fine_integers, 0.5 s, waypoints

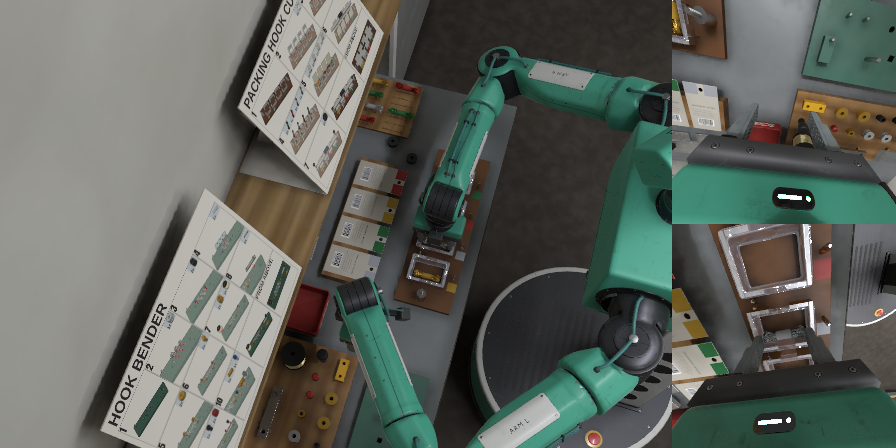R 462 -5 34, 0 0 -100, -100 -1 0, 61. L 561 282 118, 0 0 -100, -1 100 0, 74. Base. Camera 387 742 1755, 17 -38 -91, -95 -31 -4
46248,-545,3396,22318,-22073,37,6146,56102,28163,11843,184,-31415,70,7389,0,0,0

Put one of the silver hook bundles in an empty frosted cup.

46265,-537,3416,22316,-22070,27,7646,56108,28175,11827,185,-31413,64,7389,-1,-7,1
